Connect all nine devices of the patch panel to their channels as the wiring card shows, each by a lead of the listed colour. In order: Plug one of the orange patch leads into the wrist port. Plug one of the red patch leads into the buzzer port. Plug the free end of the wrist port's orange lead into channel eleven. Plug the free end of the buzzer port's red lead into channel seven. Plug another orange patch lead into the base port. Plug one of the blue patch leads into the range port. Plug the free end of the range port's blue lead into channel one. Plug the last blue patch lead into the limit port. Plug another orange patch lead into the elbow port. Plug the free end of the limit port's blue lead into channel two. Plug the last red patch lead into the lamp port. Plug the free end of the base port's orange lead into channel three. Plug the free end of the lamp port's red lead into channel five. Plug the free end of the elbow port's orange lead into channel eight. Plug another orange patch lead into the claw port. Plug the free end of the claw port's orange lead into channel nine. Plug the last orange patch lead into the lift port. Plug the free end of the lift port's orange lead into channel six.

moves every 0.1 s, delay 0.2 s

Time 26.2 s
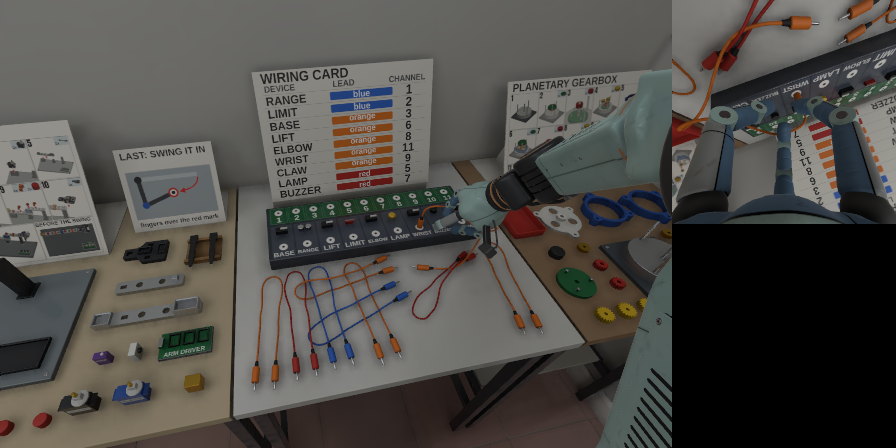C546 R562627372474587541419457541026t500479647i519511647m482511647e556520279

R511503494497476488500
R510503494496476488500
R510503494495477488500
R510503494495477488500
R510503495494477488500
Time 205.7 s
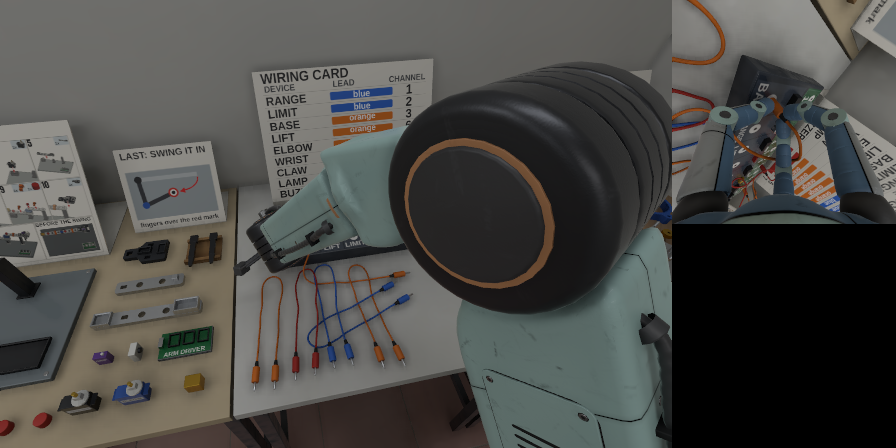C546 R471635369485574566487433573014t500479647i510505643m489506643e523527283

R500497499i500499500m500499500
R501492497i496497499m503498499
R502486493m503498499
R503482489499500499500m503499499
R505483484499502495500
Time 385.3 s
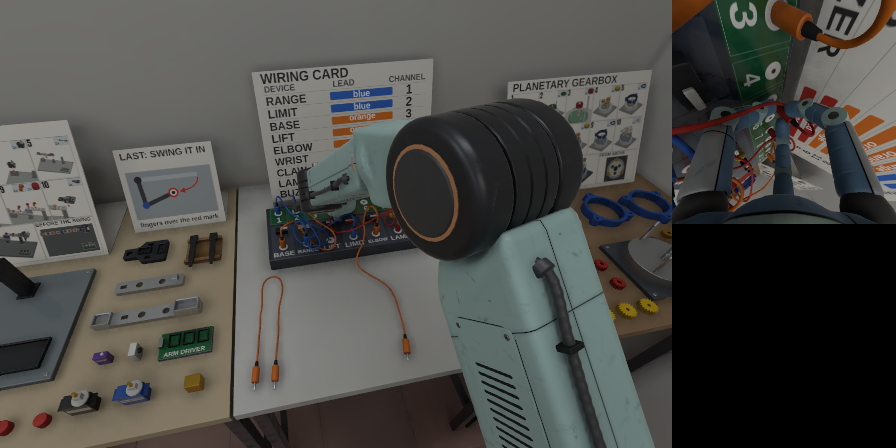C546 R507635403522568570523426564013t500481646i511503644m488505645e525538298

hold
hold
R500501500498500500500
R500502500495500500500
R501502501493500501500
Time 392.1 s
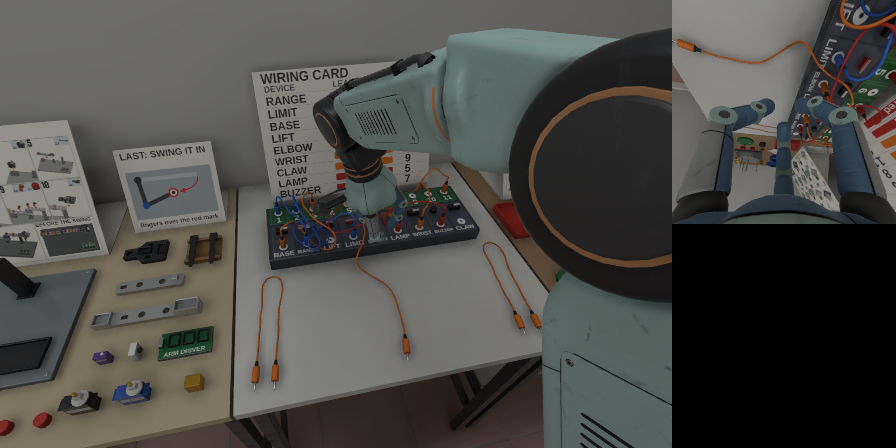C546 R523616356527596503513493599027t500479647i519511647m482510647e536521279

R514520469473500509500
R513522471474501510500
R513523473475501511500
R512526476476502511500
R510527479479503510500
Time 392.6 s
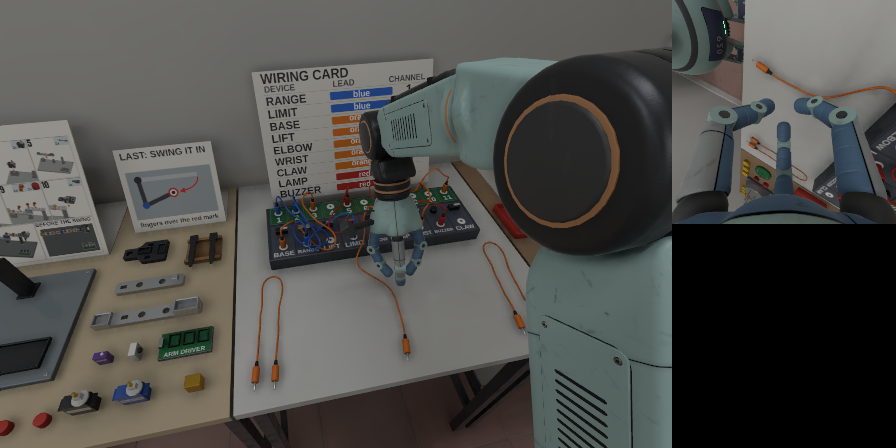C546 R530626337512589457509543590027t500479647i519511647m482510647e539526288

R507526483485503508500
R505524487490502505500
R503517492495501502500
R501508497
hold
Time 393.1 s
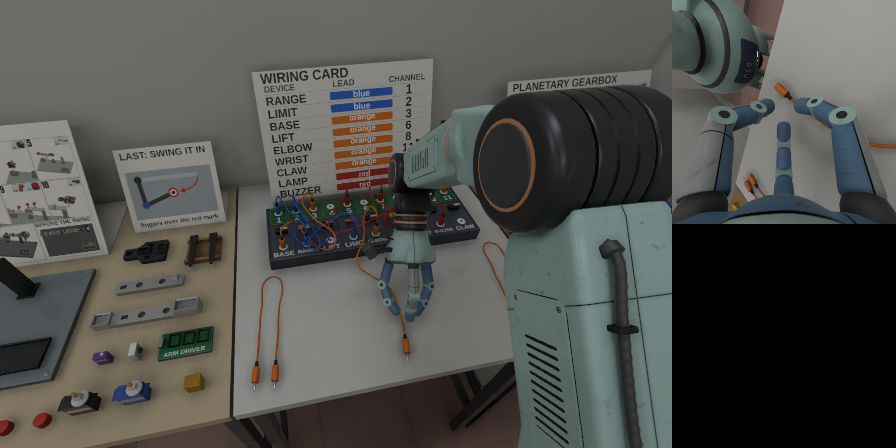C546 R534639327497573432504568573027t500479647i519511647m482510647e542537301

hold
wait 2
R499503491499499501500t500503499i496498499m503498499
R499507483497499501500t500506497i491495496m508496496
R499509480496499501500t500503499i496498499m503498499
R498509482497499500500t500505498i493496497m507496497
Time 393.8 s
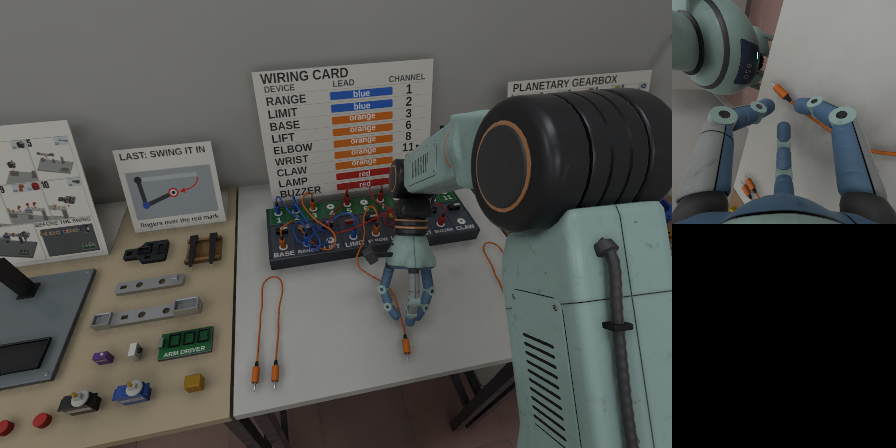C546 R534641325497573431503569573026t500479647i519511647m482510647e542537302

R499510486498499500500t500498501i501500501m499501501
R500511492t500497502i503502502m497502502
R500510497
R500507498
R500504499
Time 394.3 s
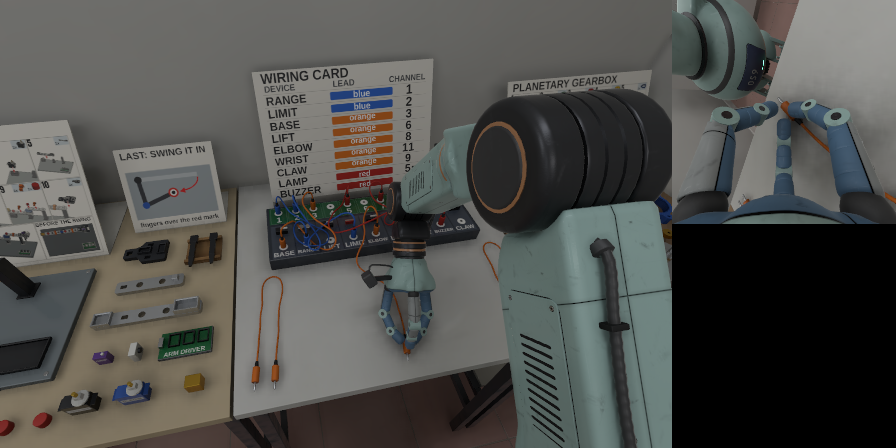C546 R533646316498569428501572569016t500483645i513507645m487508645e541538302

R500504499i502503501
Rm498504501
Ri503505502m498505502
Ri503506502m497506502
hold
Ri490496499m510497499
Ri483493491m517493491
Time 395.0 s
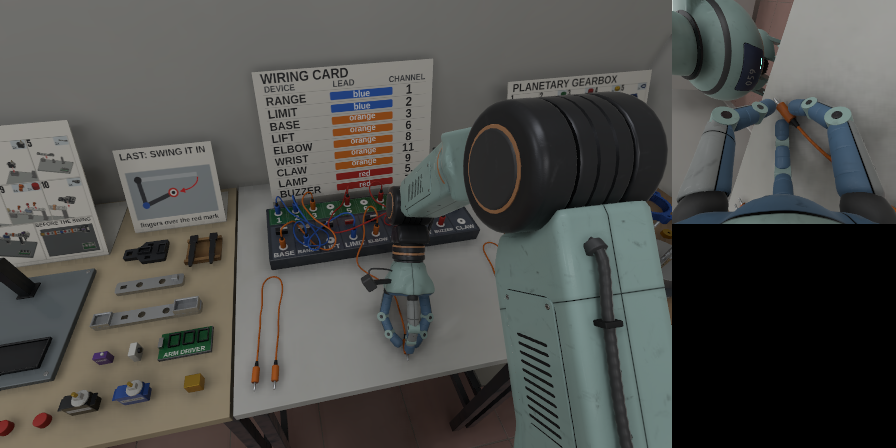C546 R533648316498569428501572569019t500481647i515506645m485506645e541539303

Ri484493491m516493491
Ri487497492m513497493
Ri488500494m512500495
Ri488501495m511502496
Rm511501495
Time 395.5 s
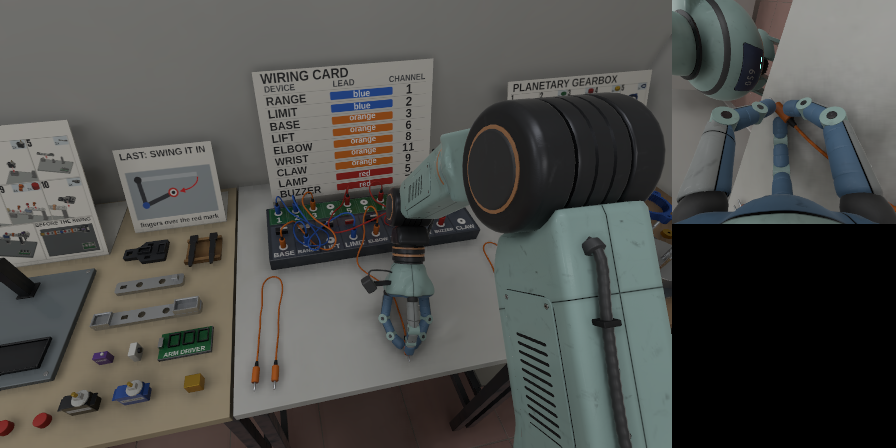C546 R533648316498569428501572569013t500481647i511501644m488501643e541539303

hold
hold
hold
R500493501501500500500
R500485502502500501500
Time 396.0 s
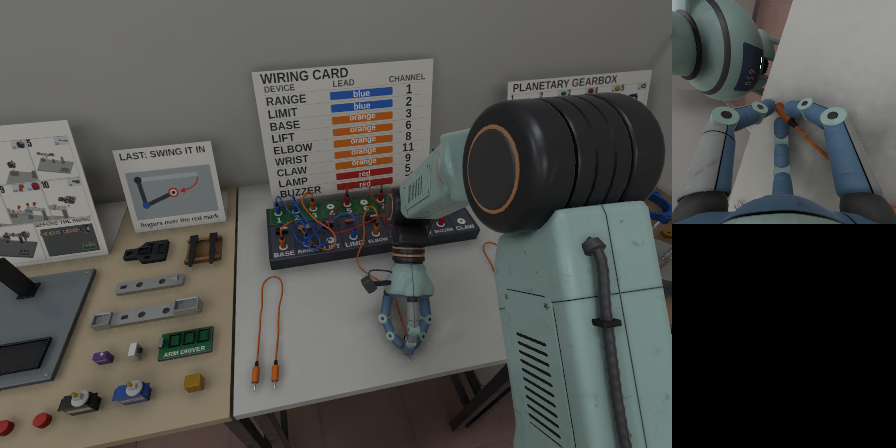C546 R533648316498569428501572569013t500481647i511503644m488503644e541539303

R501476507505500505500
R502468514510501509500
R504463521515501513500
R504462527519500516500
R504464532522498517500
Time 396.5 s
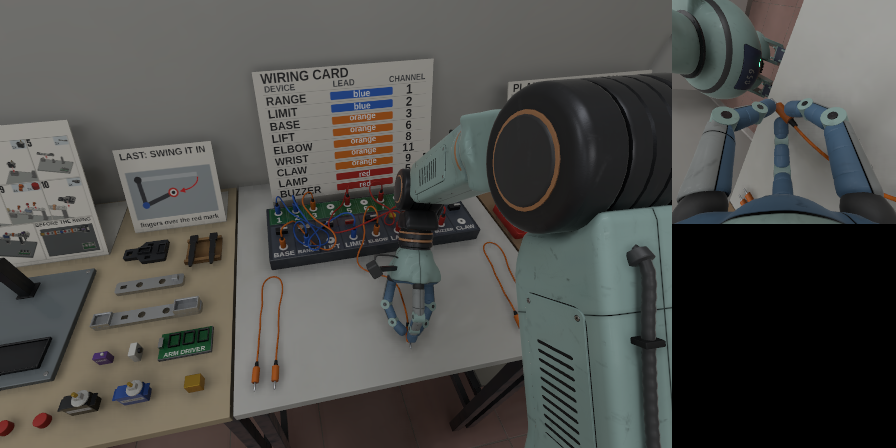C546 R533638319492575434497566575013t500481647i511503644m488503644e544532296

R504466534523497516500
R505468536524496515500
R505472536523495513500
R504475538523493512500
R504477541525492512500
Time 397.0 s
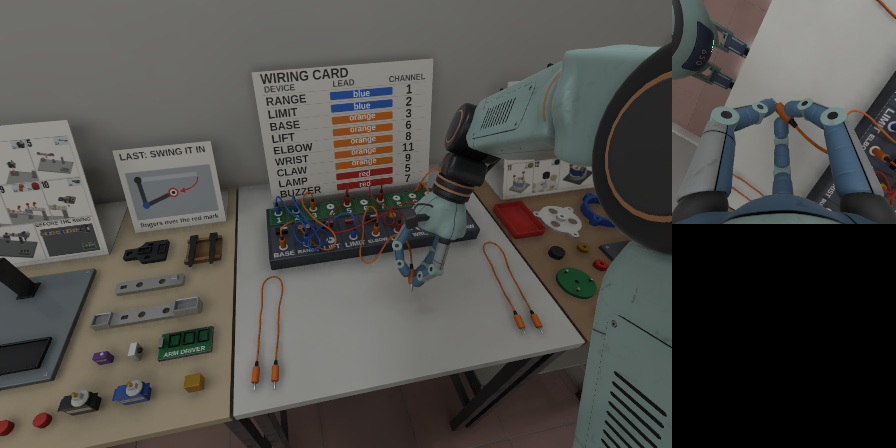C546 R535619338469590469479526594013t500481647i511503644m488503644e549521281

R505481543525491510500
R505485544525491508500
R505491547525490508500
R505497549525490507500
R505504550525490505500
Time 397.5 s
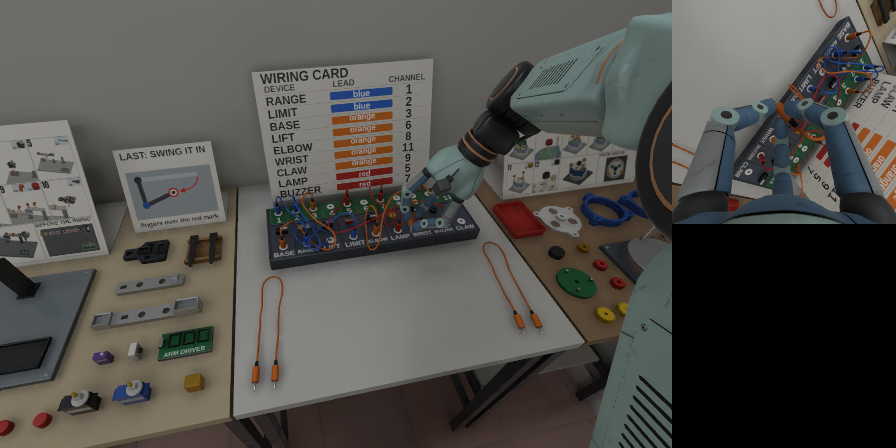C546 R538607362454588504463477590013t500481647i511503644m488503644e552520279

R505509551525490503500
R504515549523492501500
R504521548521492500500
R504527545519493500500
R503532539517495499500
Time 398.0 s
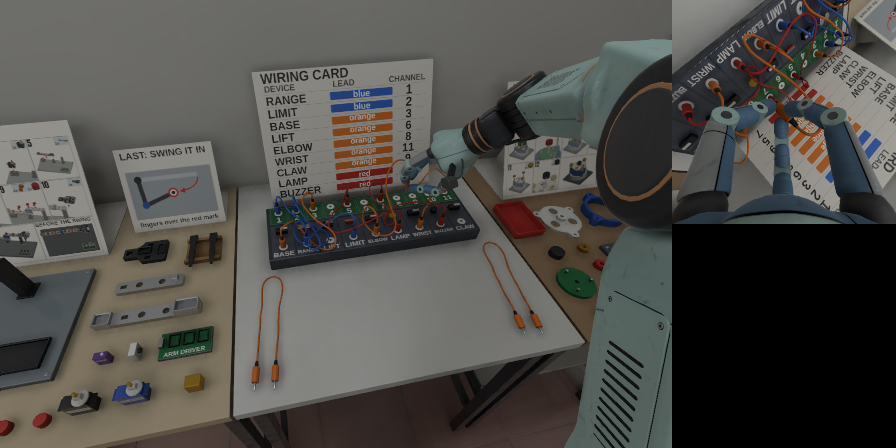C546 R541609390444577531451439562013t500481647i511503644m488503644e557528291

R502534528512497499500
R501534518507498499500
R500530509504499500500
R499523503
R499512499
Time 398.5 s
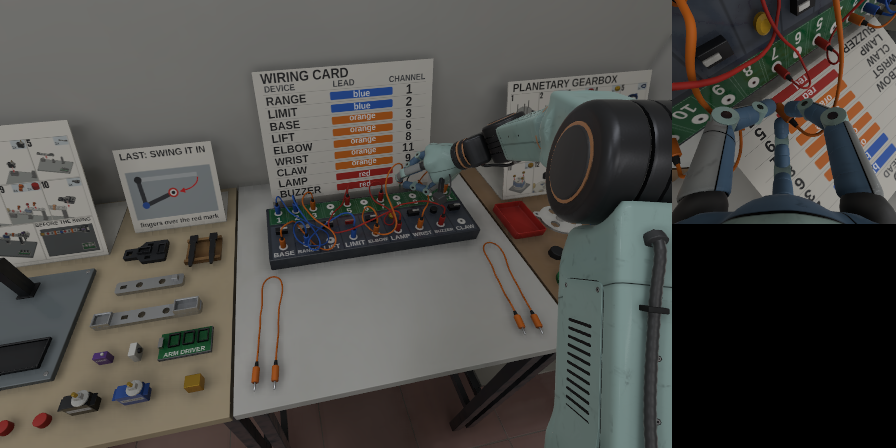C546 R543625408442568544444427539013t500481647i511503644m488503644e561541306

hold
R500501500
hold
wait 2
R500504501498500502500
R501508502496500504500
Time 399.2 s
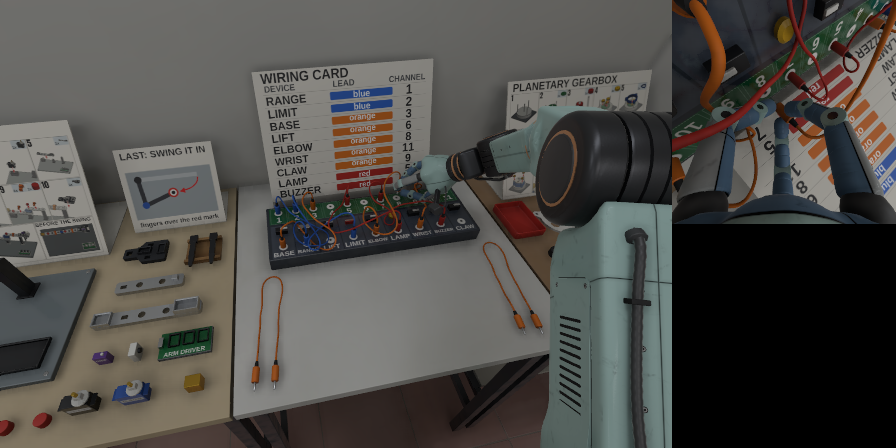C546 R543632409441567545444426538013t500481647i511503644m488503644e561544308

R501508503496500503500
R500505502
R500503500500500501500
R500503500
R500503500
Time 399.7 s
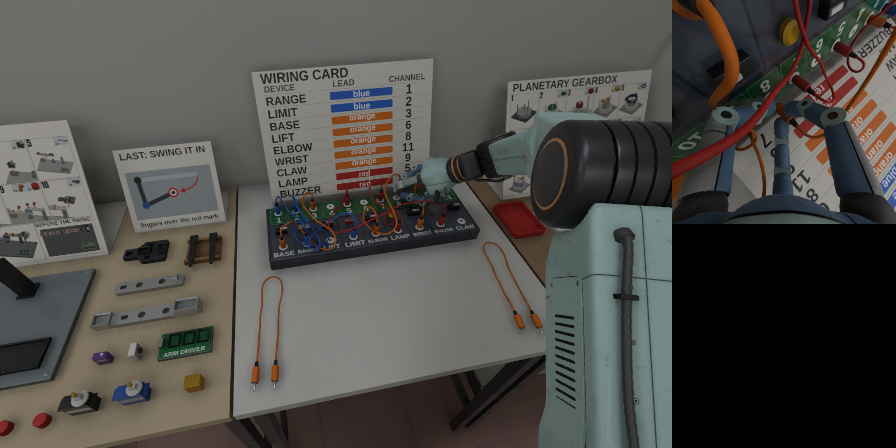C546 R543634410439567542447426542013t500481647i511503644m488503644e562548310

R500504500
R500503500
hold
hold
R499502500499500497500
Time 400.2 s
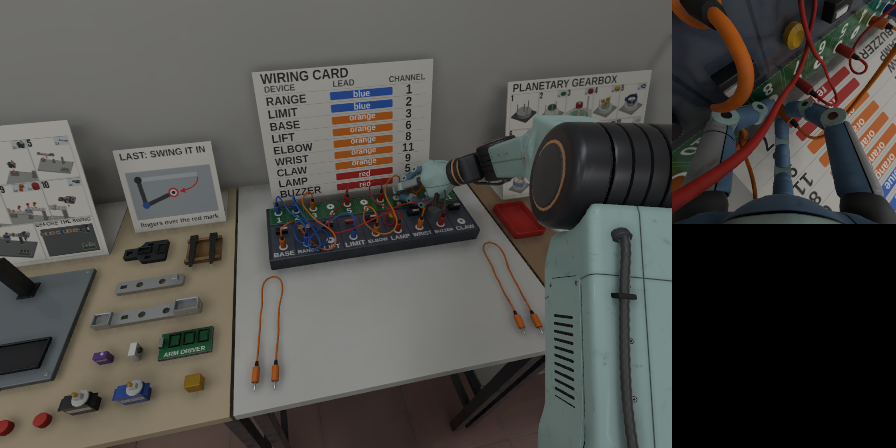C546 R543636410438567542448425542013t500481647i511503644m488504644e562548311

R500502499499500493500
R500502500497500492500
R499502500495500492500
R500504501
R500506500
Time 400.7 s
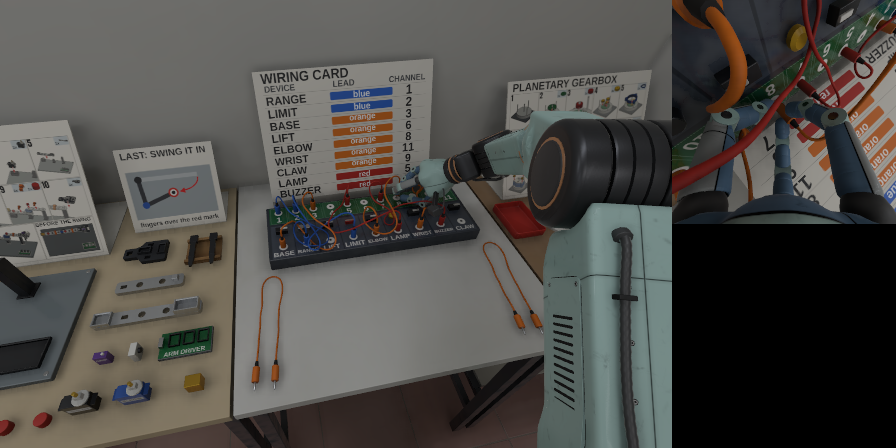C546 R543636410443572540442431543013t500481647i511504644m488504644e561547310

R500507500
hold
Rt500498501
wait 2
R499502500t500497501i508507503m493506503
R499500501t500497500i510508503m492507503
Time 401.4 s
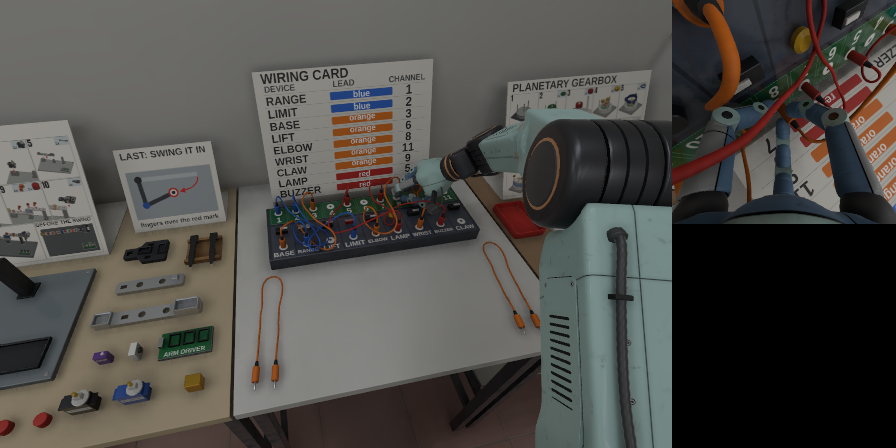C546 R543637410447575539440434545013t500482646i511505644m488505644e560547311

R498496502t500496500i510508503m491508503
R496491503i505504501m495503501
R497491502t500499500i500499500m500499500
R499494501t500501500i498498499
hold
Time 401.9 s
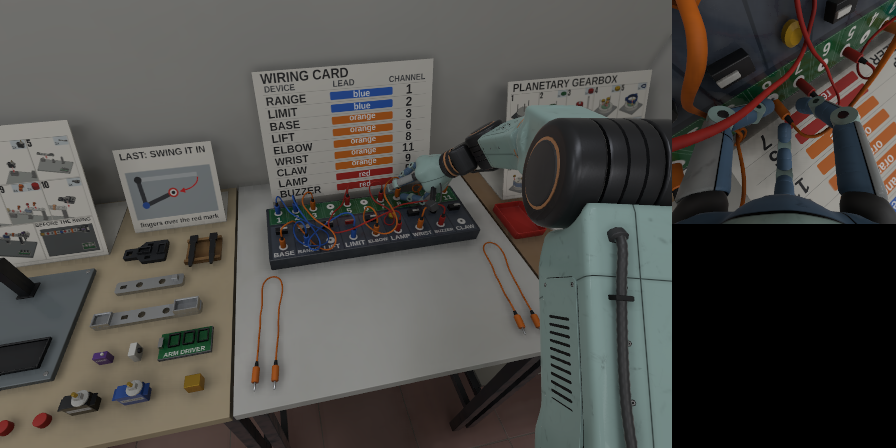C546 R542635410447575538440434545030t500478646i520513647m480512647e560547310

hold
Rm501500500
hold
Rt500503500i492495500m508496500
Ri483490491m517490491
hold
Ri484491489m516491489
Rt500503500i484492489m516492489
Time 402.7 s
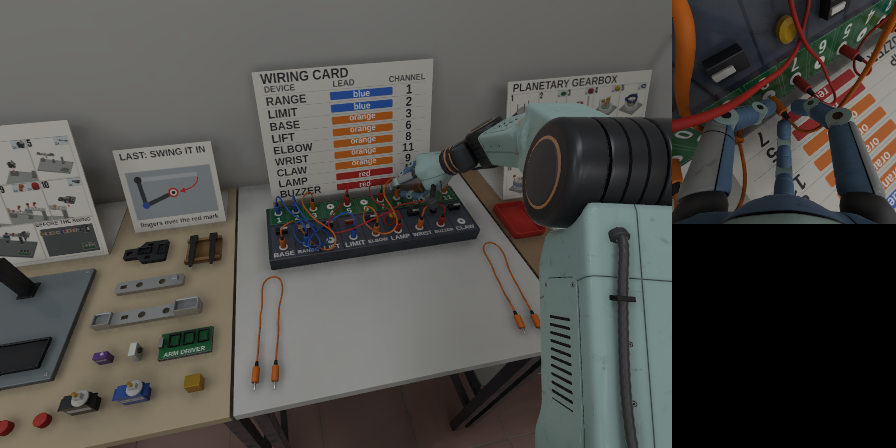C546 R542634410447575538440434545015t500481646i512507646m488507646e560547310

Rt500505499i483494488m517493488
Rt500507499
Rt500509498m516495489
Rt500511497i484495489
Rt500512496
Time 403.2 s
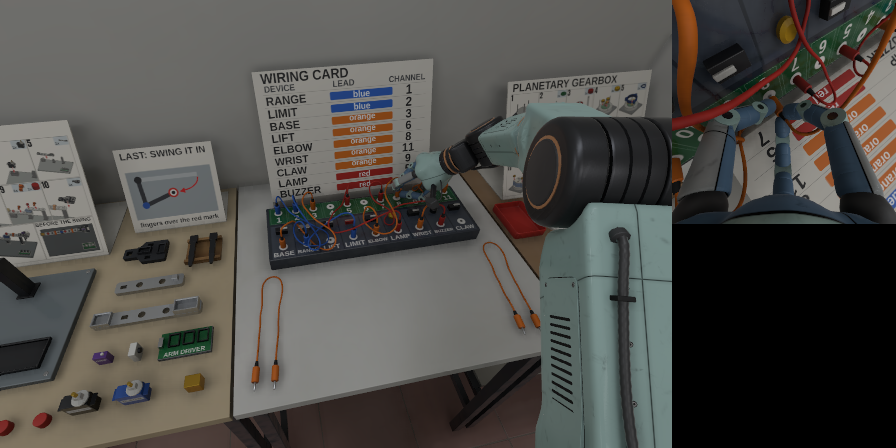C546 R542634410447576538439434545008t500481648i508502642m492502642e560546310

hold
hold
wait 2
R497502502
R496505502
R496509502
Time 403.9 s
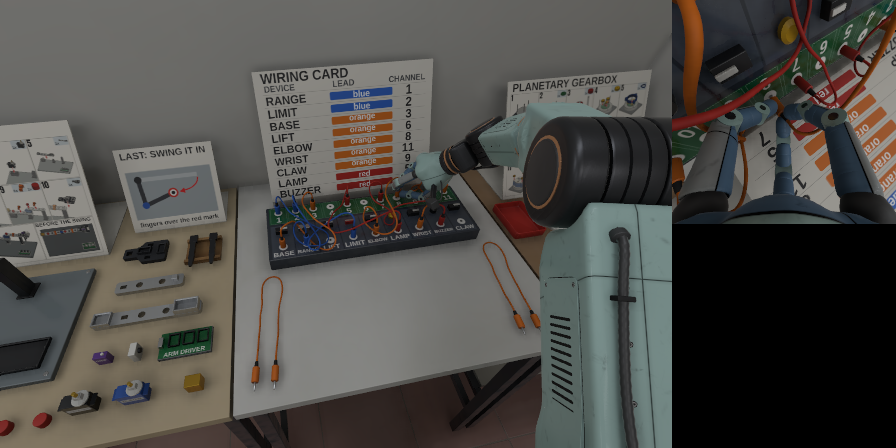C546 R542634410447576538439435545008t500483648i509503642m492504643e559546310

R496512502
R496512502
R496512503t500496500
Rt500493500
R496507502t500492500
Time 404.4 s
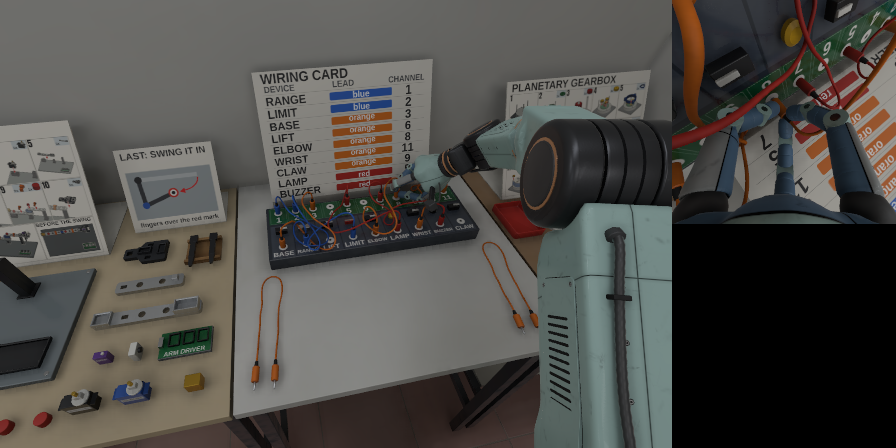C546 R542636411447576538439435545008t500485647i509506642m492507643e559548311

R498503501t500493501
R500500500t500499501i484493490m516493490
R500500500t500506501i484495490
hold
Rt500508499
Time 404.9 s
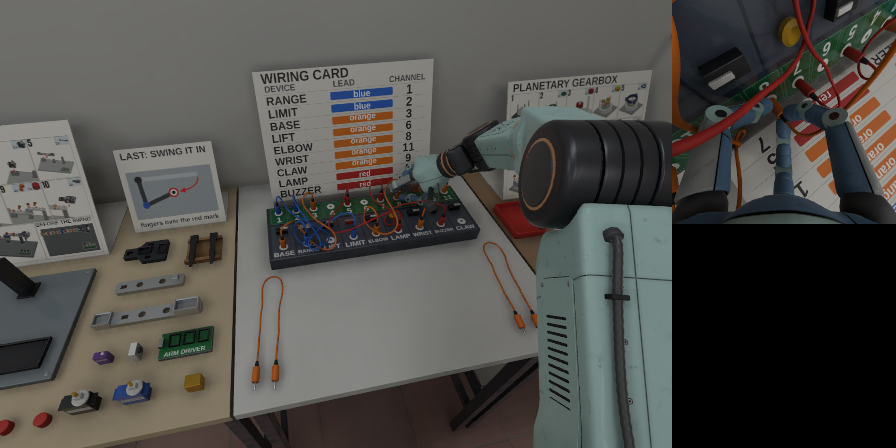C546 R541636411447575538439434545011t500476647i508503641m493503641e559548311

R500501500t500512497
Rt500515495
Rt500518492
Rt500500498i507505505m495504503
Rt500498498i513508507m486507506
Ri515509506m484508505
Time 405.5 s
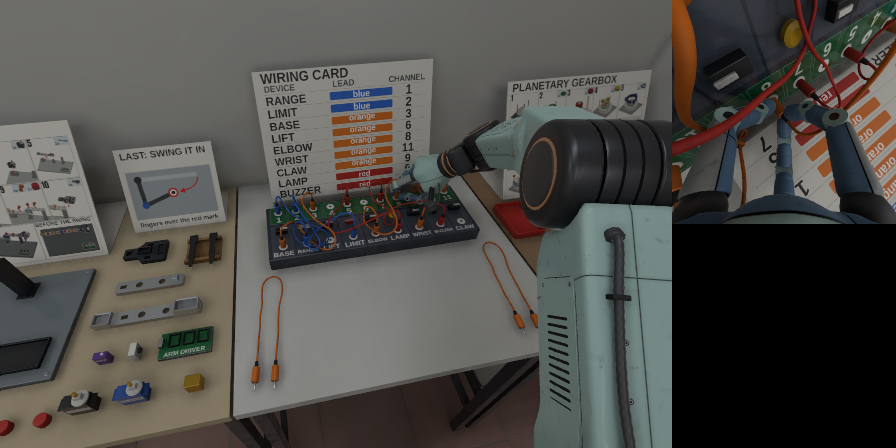C546 R541636411447576538439435545009t500480648i508504641m492505642e559547311

Rt500498499i509505503m489505503
R500499500i501500500m498501500
R502495499i497498499m502499499
R504489497m503498499
R508482494499500500500t500501500
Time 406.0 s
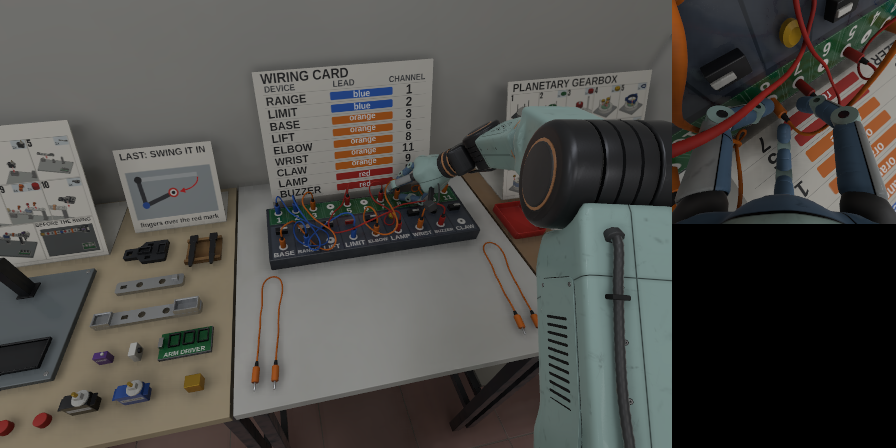C546 R541636411447575538440434545032t500478646i521512648m479512647e559548311

R511478490498501499500t500501501
R516477483495502499500
R521478476491503498500
R524481468485504497500
R526485462481506495500
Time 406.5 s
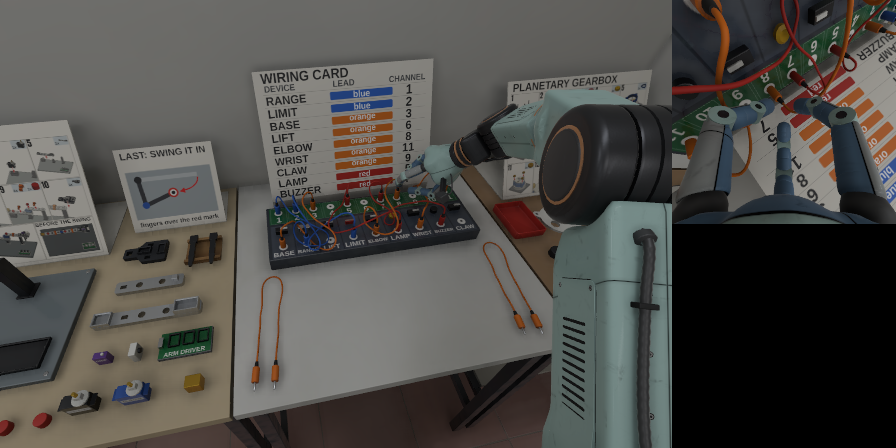C546 R547626406448577537440436548027t500479647i518511647m481511646e561541305

R527490460478508493500
R527494460477510492500
R527498461476511491500
R526501462476511490500
R525504464477511489500
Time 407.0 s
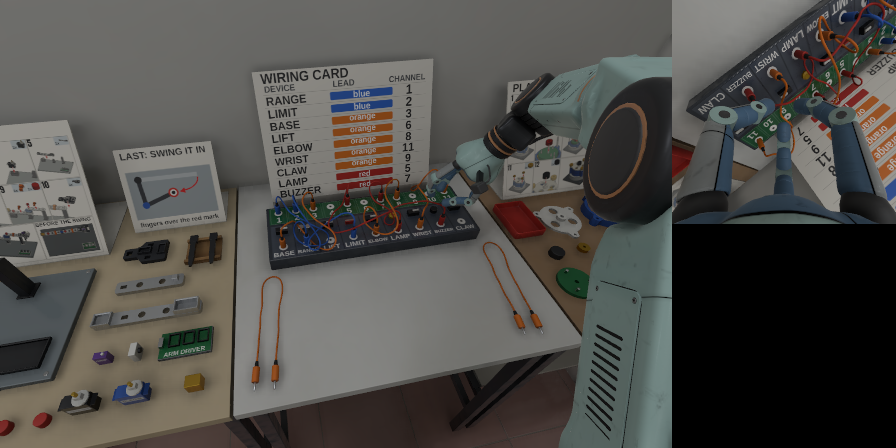C546 R561619385459590514444463574027t500479647i518511647m481510646e562533297

R523507466477511488500
R523510467477511487500
R522512469478510487500
R521514469478510486500
R520515471478510485500
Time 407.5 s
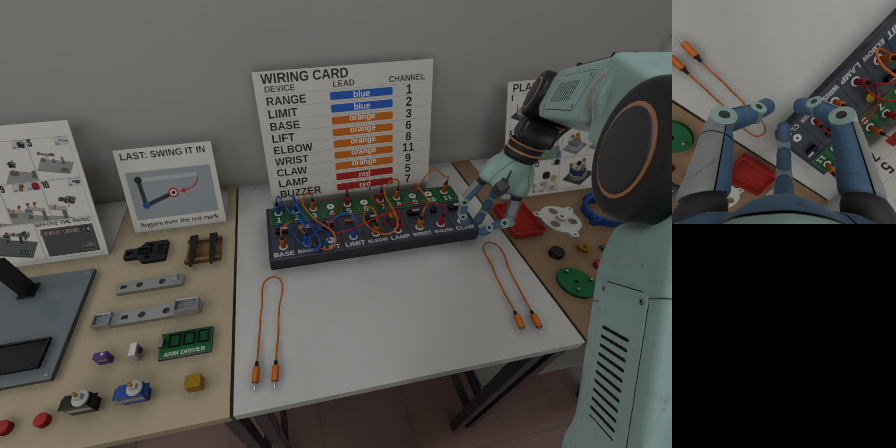C546 R574621364477596481459508591027t500479647i518511647m481510646e563533297

R519518472478509484500
R518520473479508484500
R517523475480507486500
R514525478483506487500
R509523484489504491500
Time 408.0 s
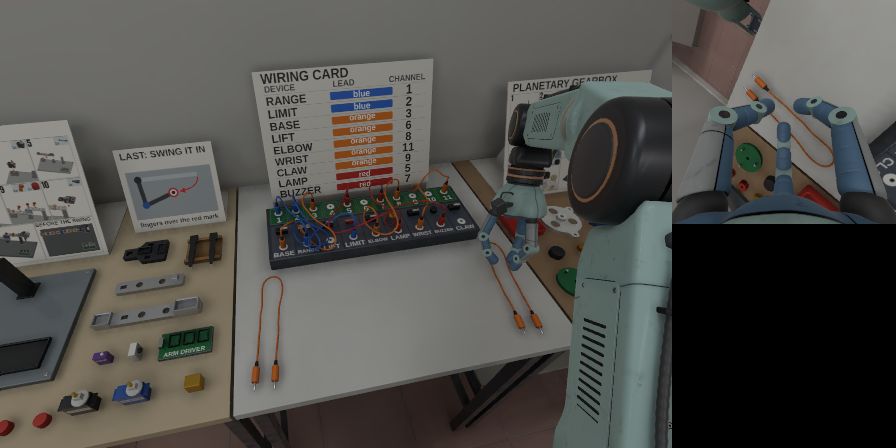C546 R587631345497583444487555582027t500479647i518511647m481510646e565543306

R505519489494502495500
R502511494
R500504498499500499500
hold
hold
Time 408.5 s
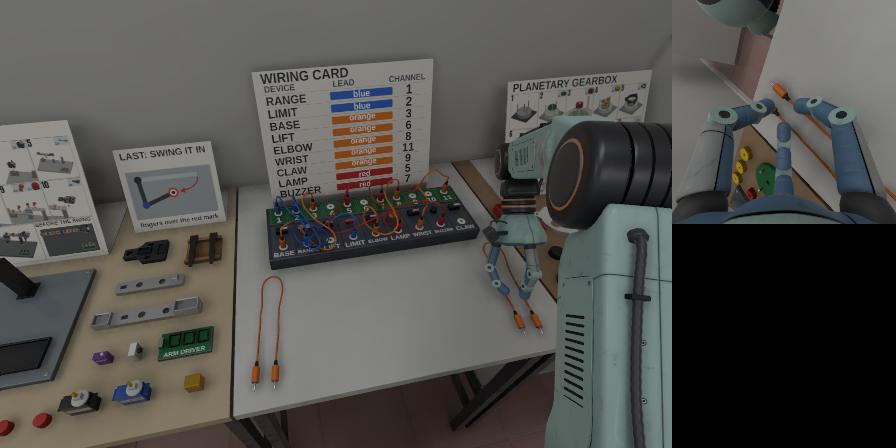C546 R590640338502573432498568573027t500479647i518511647m481510646e566548310

hold
R500504491499500501500t500502499i497498499m502499499
R500508482497500501500t500506498i492495497m507496497
R501509479496500500500t500503499i497498499m503499499
R501509480497500500500t500506498i493496497m507496497
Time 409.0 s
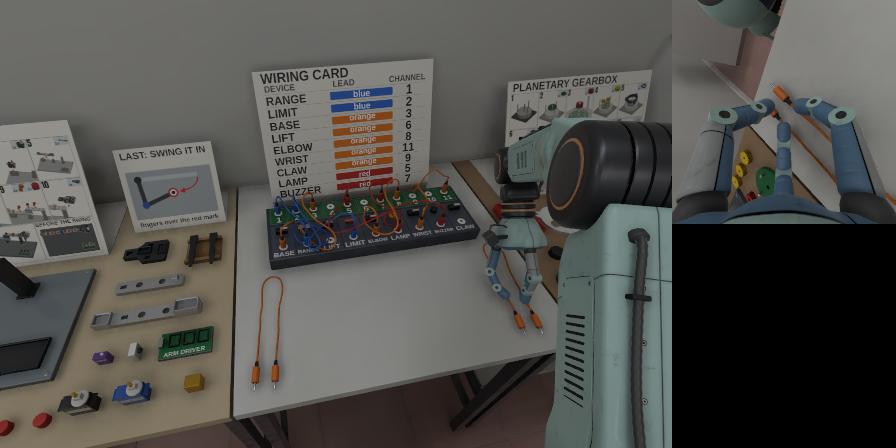C546 R590641335502572431498569572025t500480646i517510646m482510646e566548310

R500510486498500500500t500498501i503502502m498501502
R500511492
R500510496
R501507498
R500504499i501501500
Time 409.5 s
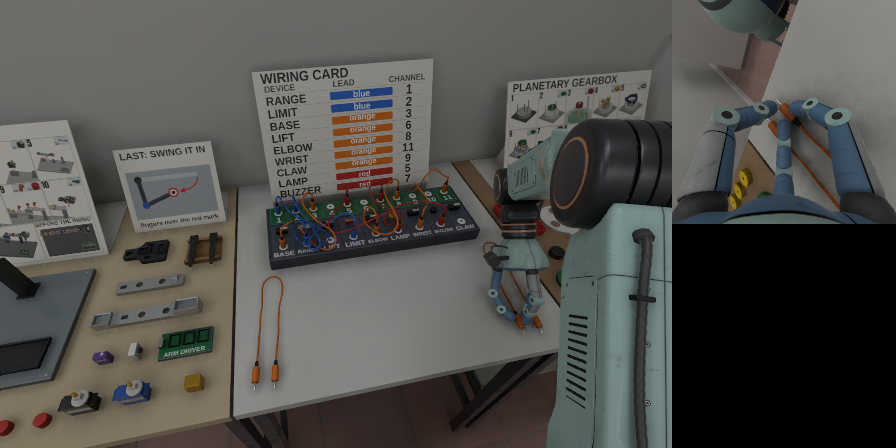C546 R590647327502569428498572569019t500482646i515509646m485509646e566547309

R500504500i501503501m499503501
Rm498504501
Ri502506502m498505502
Rm498506502
Ri502507502m498507502
Ri489497499m511497499
Ri483493491m517493491
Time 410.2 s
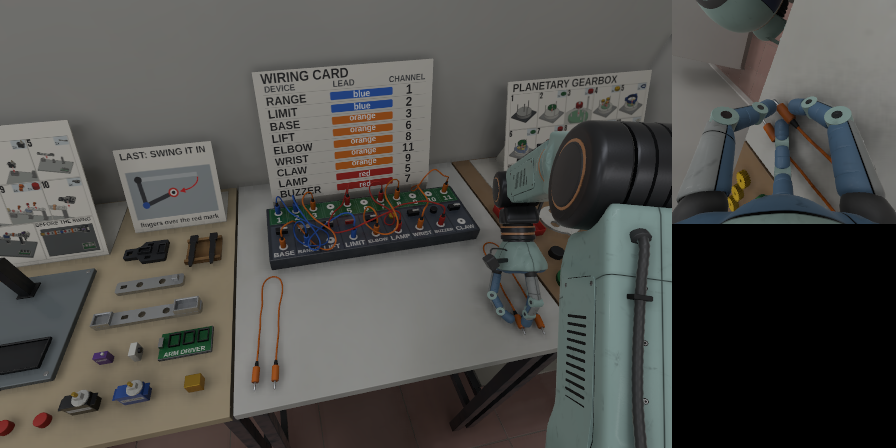C546 R590648328502569428498572569018t500481646i515506645m485506645e567548310

hold
R500501499i487498492m512498492
Ri488501494m512501494
hold
hold
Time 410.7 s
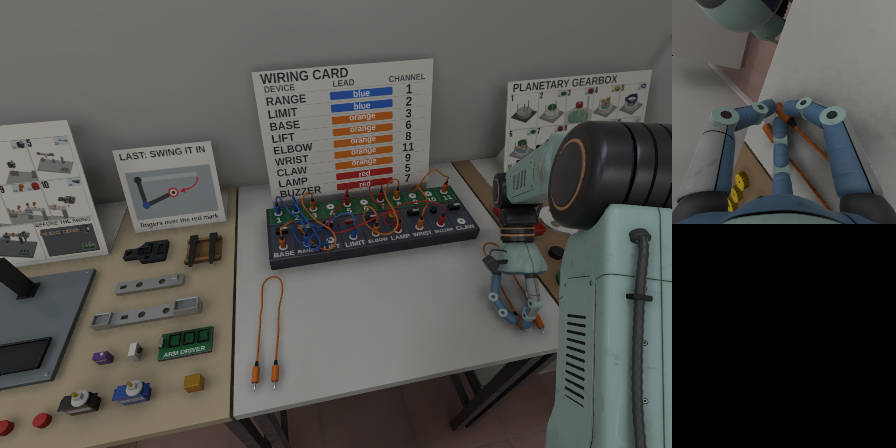C546 R590648327502569428498572569012t500481646i511501644m488501643e567548310

hold
hold
hold
R500494500
R500487501502500501500
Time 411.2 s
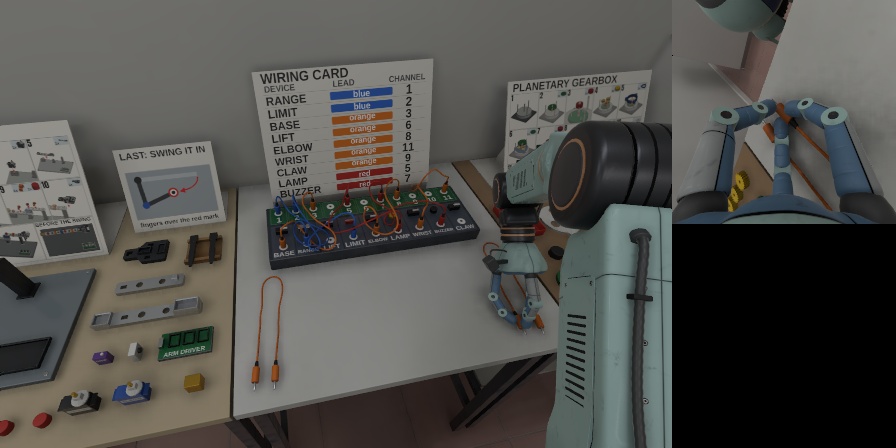C546 R590648327502569428498572569013t500481646i512503644m488503644e567548310

R500482504506501505500
R499479508510502508500
R498480512516503512500
R497483515520504514500
R497483518523504515500
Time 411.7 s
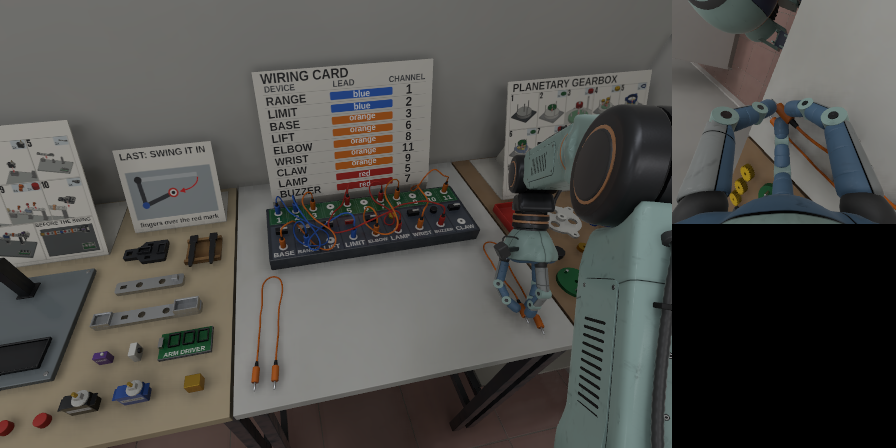C546 R590640330494577437493563577013t500481646i512503644m488503644e567542305

R496484519524503514500
R496485520525503513500
R496486520526503512500
R496487521527502510500
R495487523527502508500
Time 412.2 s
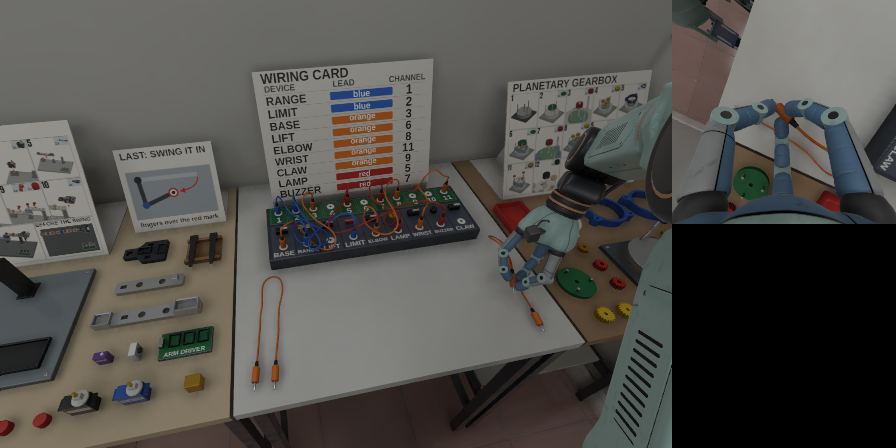C546 R587632342469592477488520597013t500481646i512503644m489503644e569530292

R494487525527503506500
R493488527528503504500
R493489529529504501500
R492491532529504499500
R490493534527504495500
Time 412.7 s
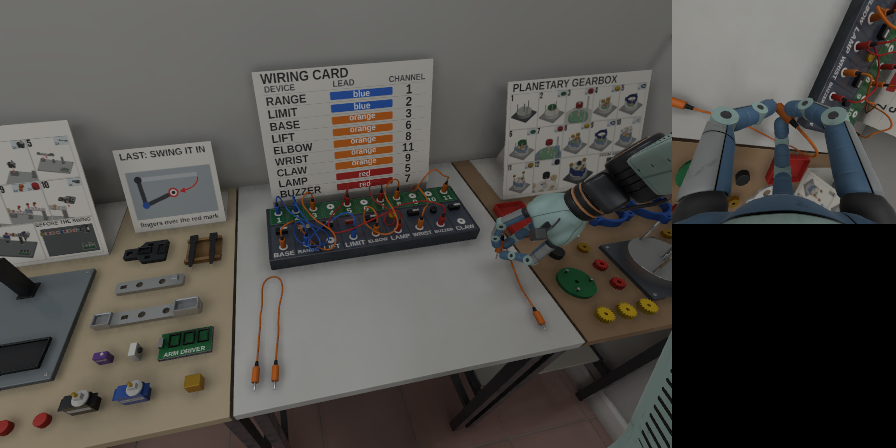C546 R584625357460588526492468594013t500481646i512503644m488503644e567523282

R489495539526505491500
R489499540523506488500
R489504539519506487500
R491513531513505489500
R493521522507504492500
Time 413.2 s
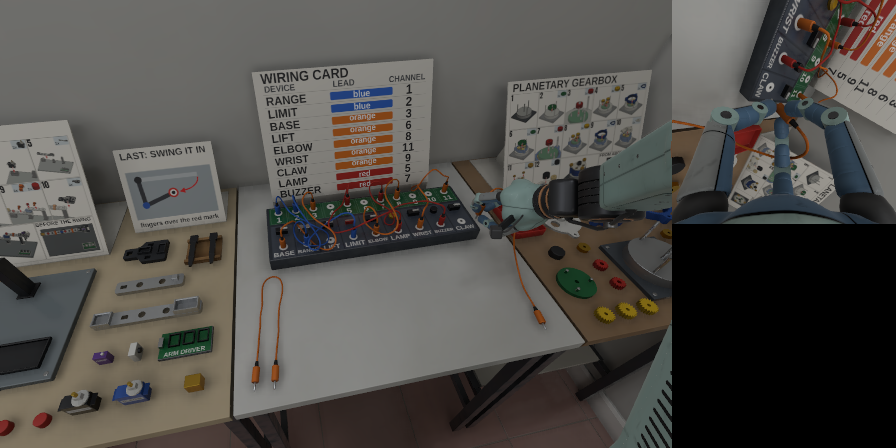C546 R580622379476571566490430571013t500481646i512503644m488503644e562520279

R496523511503502495500
R498520504
R499512500501500500500
R499504500
hold
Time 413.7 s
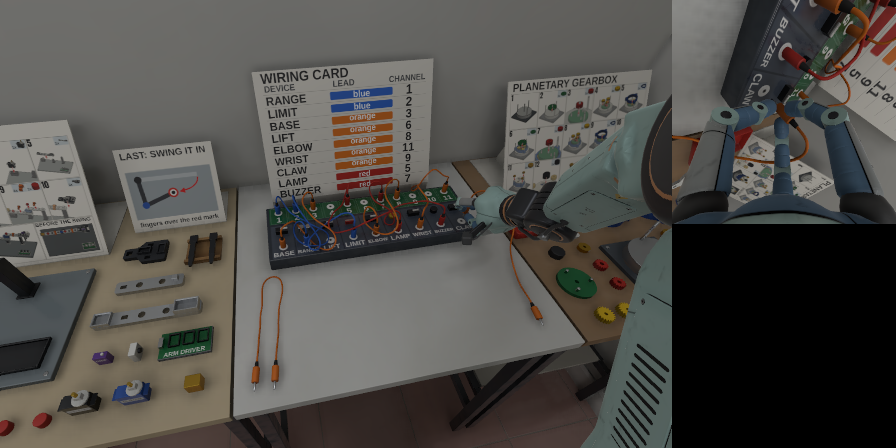C546 R578631387487567573485425565013t500481646i512503644m488503644e561525287

hold
hold
hold
hold
hold
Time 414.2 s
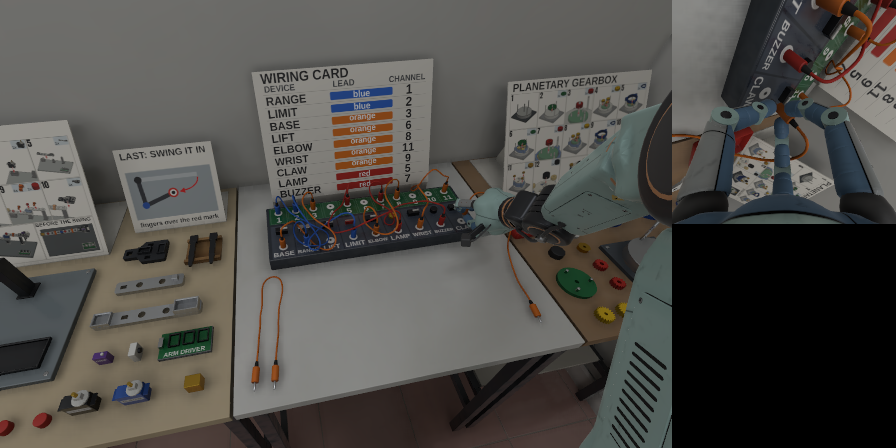C546 R578632387486566574486425565013t500481646i512503644m488503644e561525287

hold
R500503500498500501500
R501506500496500501500
R501506500
R501504501499500500500
R500503501
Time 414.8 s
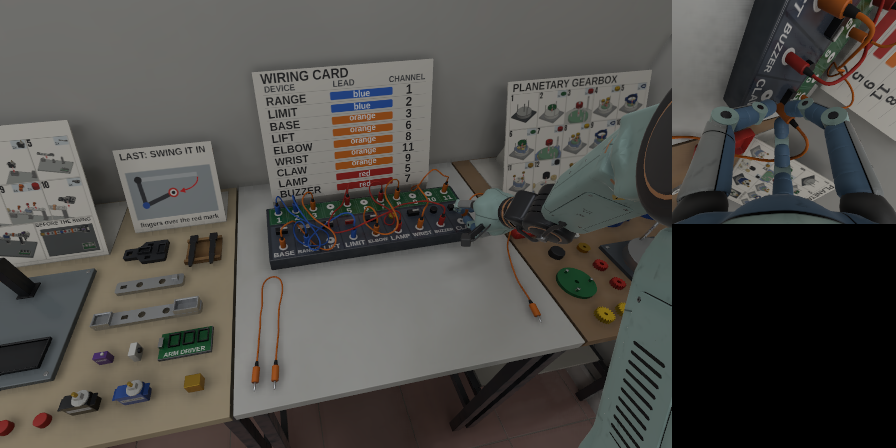C546 R578633387486568572486427567013t500481646i512503644m488503644e561526288

R500503500
R500504500
R500504500
hold
hold
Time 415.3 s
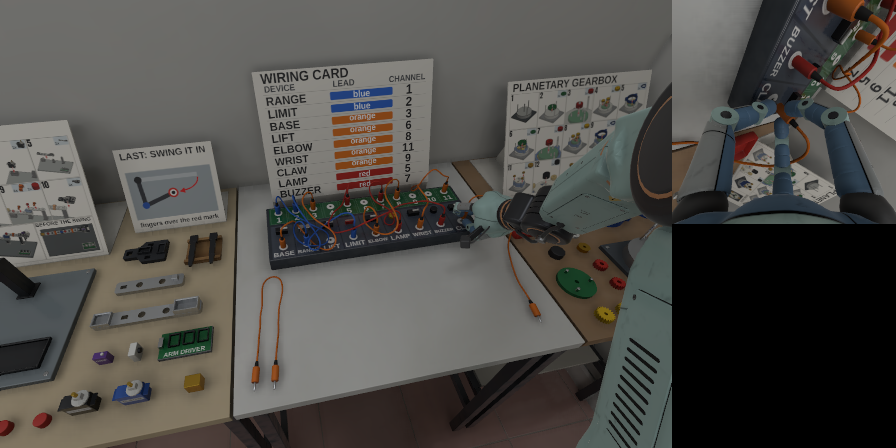C546 R578635387486569571486427567013t500481646i512503644m489503644e562527289

hold
R499502501494500500500
R500503501490500499500
R501505501492500499500
R500507500
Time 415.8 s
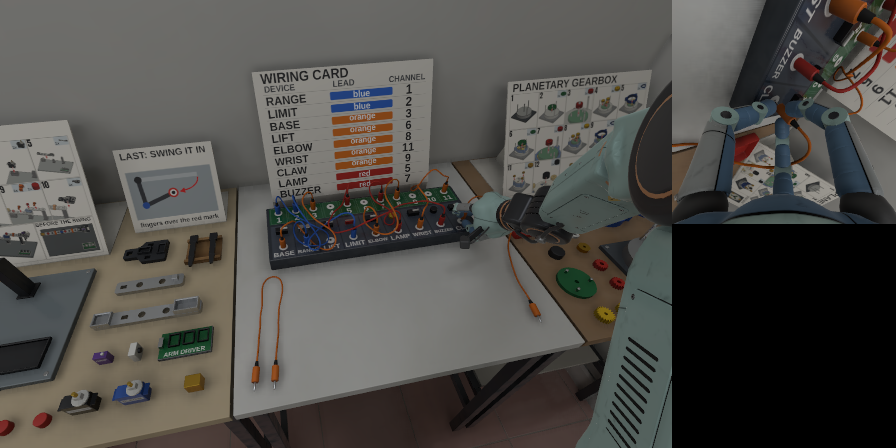C546 R578636387486571569486430570013t500481646i512504644m489504644e562527290

R500506500
hold
Rt500498501
hold
hold
R500503500t500499500i494498497m506499497
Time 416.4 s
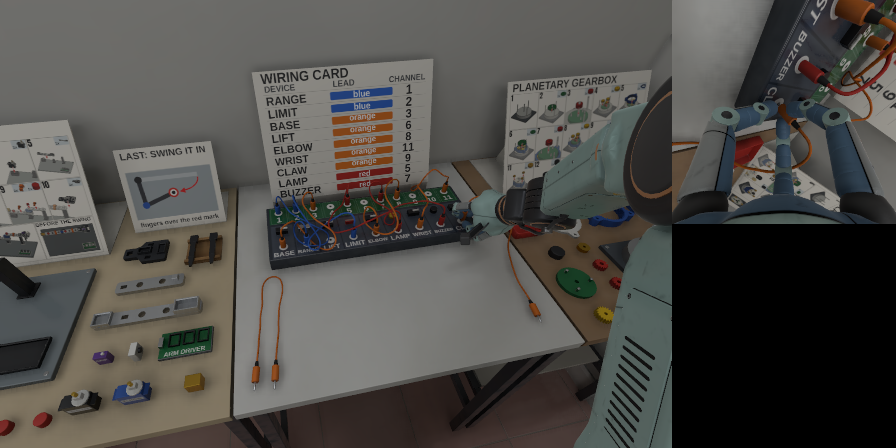C546 R578637387486575564486434574012t500483646i512505644m489505644e562527290

R499500501t500499500i499500500m501500500
R499495502t500498500i502501500m498501500
R499490503t500499500i501501500m499501500
R499490503
R499494501
Ri502502501m498502501
Rt500499501i503503502m497503502
